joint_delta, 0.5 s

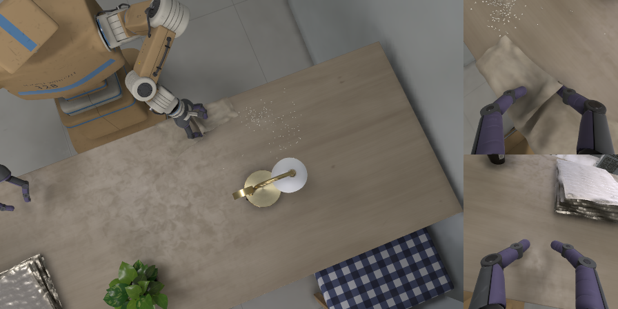R joints 161 31 -110 117 -72 7 -107, 504 -214 870, 67 2 -74, 17 -98 12, 34, tips 0 -26 146, 0 25 147. L joints 162 31 -138 114 -77 15 -60, 452 398 766, 27 38 -88, 82 -57 0, 48, tips 0 33 146, 0 -31 146. Torso joints 167. Camera 772 382 1937, -16 6 -99, 36 93 0

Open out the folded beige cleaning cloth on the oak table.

R500500500500500500500501i500500500 L499500500500500499500499t500500500i500501500
